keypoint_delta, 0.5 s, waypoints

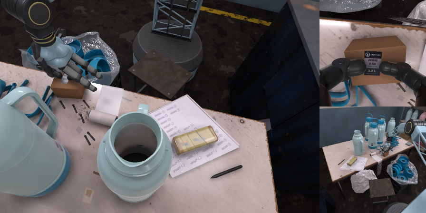R -301 565 440, 0 100 0, 99 0 -15, 20, tips 0 -23 158, 30 125 157, 0 20 160, -30 122 159. Camera 1237, 10 85 51, 99 -12 0

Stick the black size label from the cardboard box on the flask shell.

R499510502522500498484500504t500507496i500488510m500487494r500488509
